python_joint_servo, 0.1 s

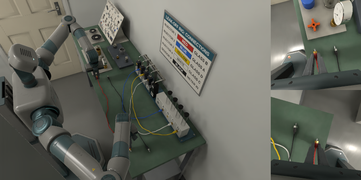R joints 106 68 -113 134 -95 87 -32, 432 -376 40, 1 -14 -99, -99 -12 0, 12. L joints 107 50 -114 136 -92 83 -11, 432 266 41, 1 14 -99, 100 -8 0, 12. Torso joints 680. Base. Camera 276 -831 1129, 27 59 -76, 91 -42 -1
right.servo_j([1.851, 1.189, -1.967, 2.337, -1.664, 1.520, -0.550])
right.gripper.move(0.012)
left.servo_j([1.862, 0.877, -1.990, 2.375, -1.607, 1.443, -0.186])
left.gripper.move(0.012)
torso.move(0.680)
base.move(0.000, 0.000, 0.000)

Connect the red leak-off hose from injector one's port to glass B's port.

right.servo_j([1.892, 1.117, -1.955, 2.259, -1.619, 1.511, -0.757])
right.gripper.move(0.000)
left.servo_j([1.898, 0.831, -1.961, 2.280, -1.558, 1.448, -0.445])
left.gripper.move(0.000)
torso.move(0.681)
